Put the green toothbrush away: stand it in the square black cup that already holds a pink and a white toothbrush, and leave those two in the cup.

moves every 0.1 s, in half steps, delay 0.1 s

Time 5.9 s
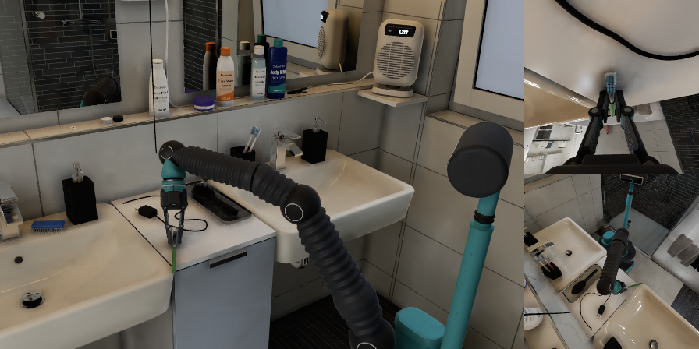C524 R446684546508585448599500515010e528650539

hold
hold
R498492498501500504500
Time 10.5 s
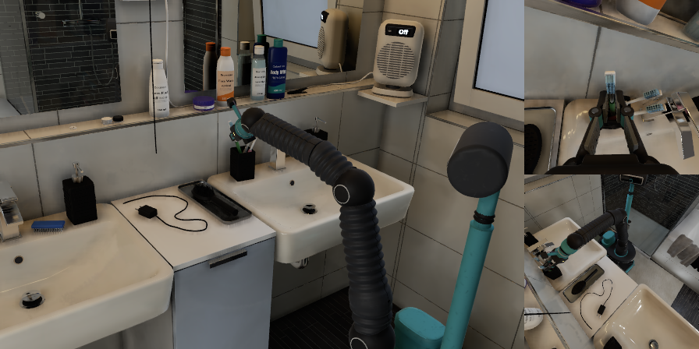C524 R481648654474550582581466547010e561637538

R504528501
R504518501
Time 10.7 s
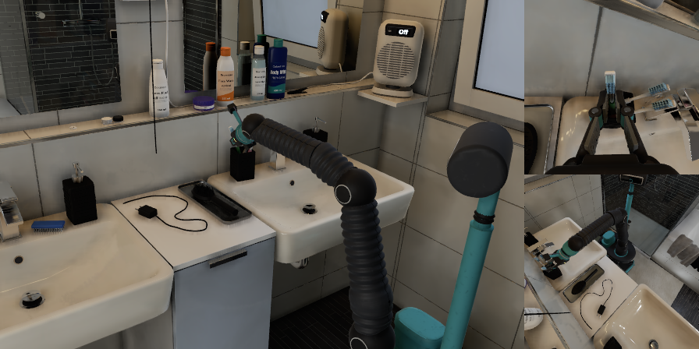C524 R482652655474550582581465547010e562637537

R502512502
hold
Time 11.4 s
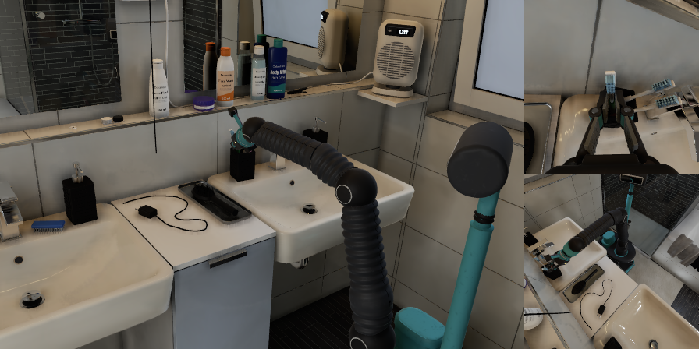C524 R482654655474550582581466547010e562637537

hold
hold
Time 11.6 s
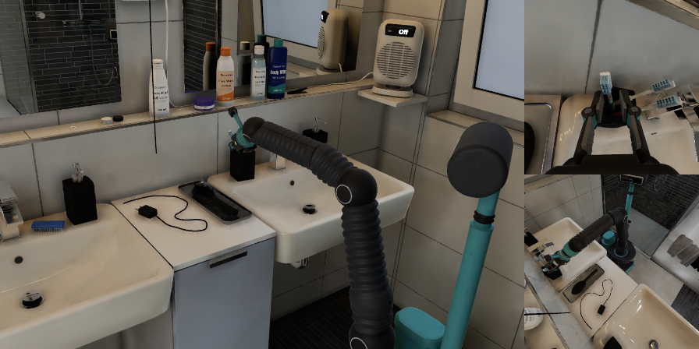C524 R482654655474550582581466547034e562637537

hold
R501496494
R505492483
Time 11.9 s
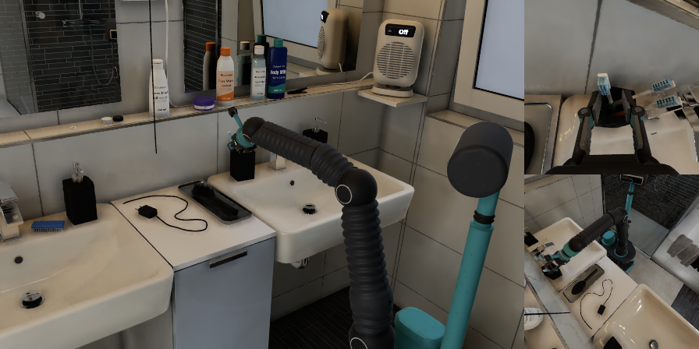C524 R482654655474550582581466547034e562637537

R511482468
R516472451
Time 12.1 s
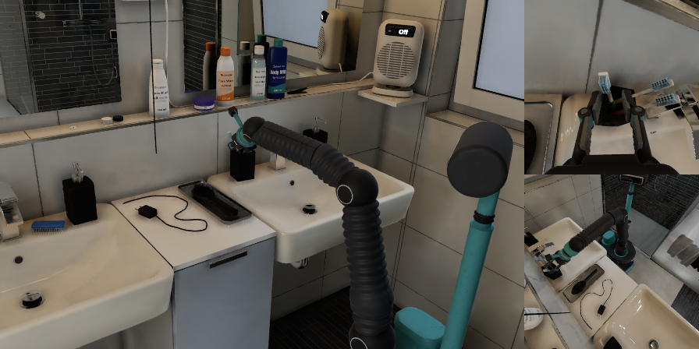C524 R483653653474550582581466547034e563636535

R519466436
R522466429
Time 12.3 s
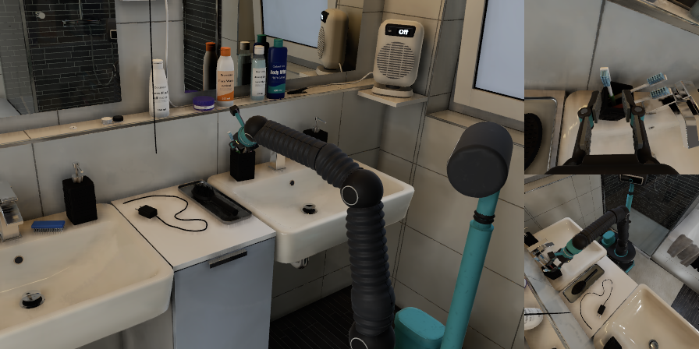C524 R484650648474550582581466547034e566635532

R524466427
R526468427
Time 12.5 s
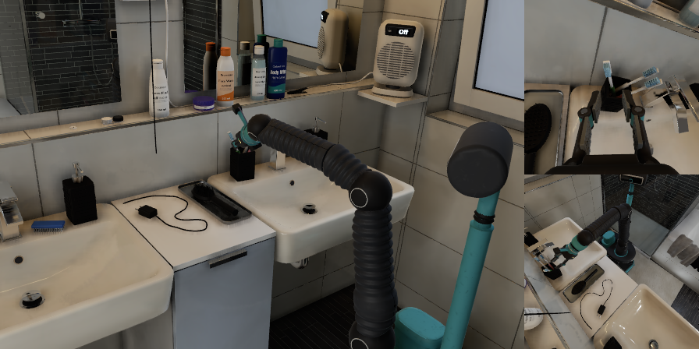C524 R486647640473550582581466547034e570634526

R523472431
R520478438
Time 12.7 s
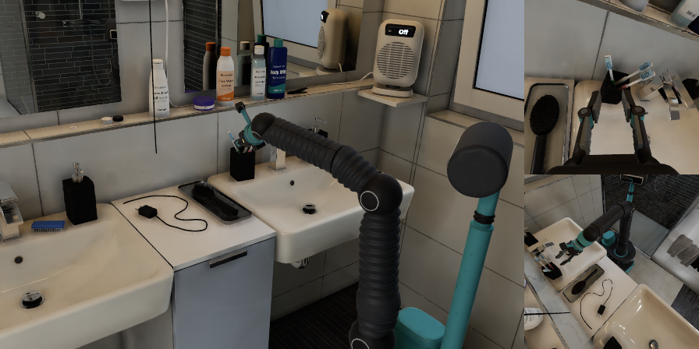C524 R489643632474550582581465547034e575633521

R516482451
R511488468
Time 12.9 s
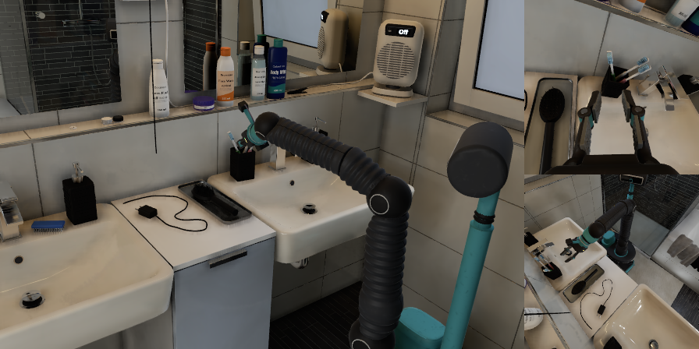C524 R491640625473550582581466547034e580633517

R505494483
hold
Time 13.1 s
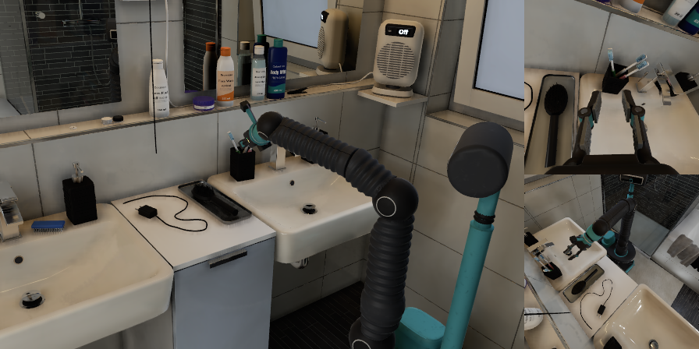C524 R493639621474550582581466547034e582633516

hold
hold
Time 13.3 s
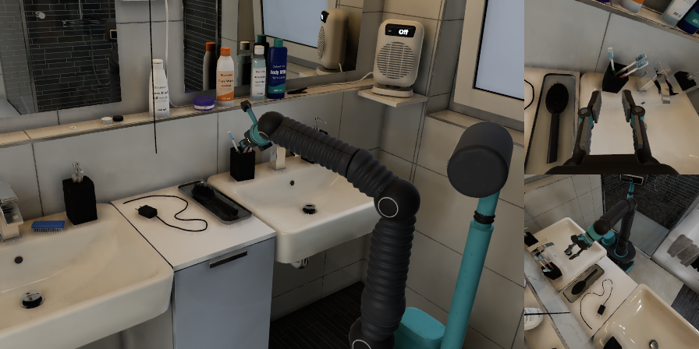C524 R493639620474550582581466547034e582633515

hold
hold
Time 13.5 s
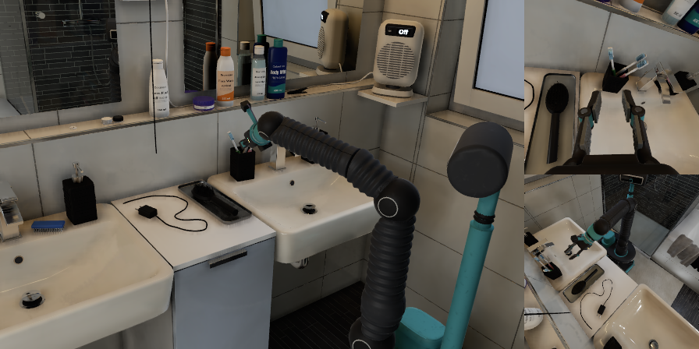C524 R493639621474550582581466547034e582633515

hold
hold
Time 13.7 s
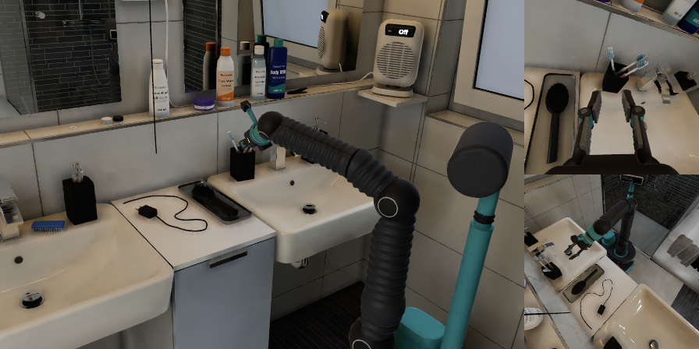C524 R493639621474550582581466547034e582633515

hold
hold
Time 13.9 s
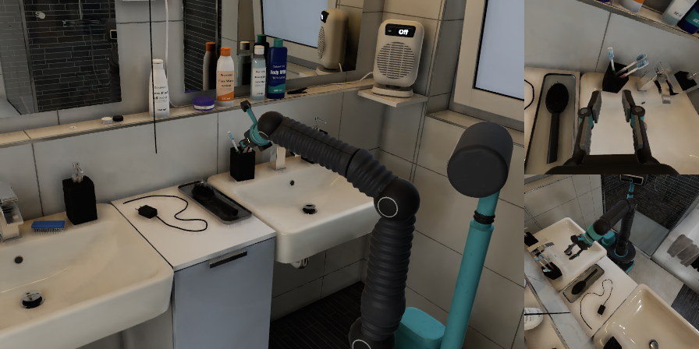C524 R493639621474550582581466547034e582633515

hold
hold
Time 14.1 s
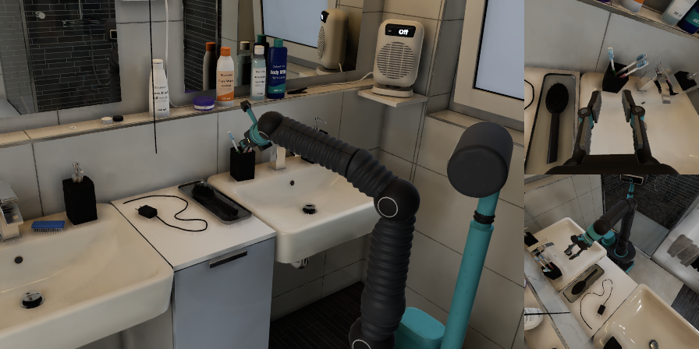C524 R493639621474550582581466547034e582633515

done
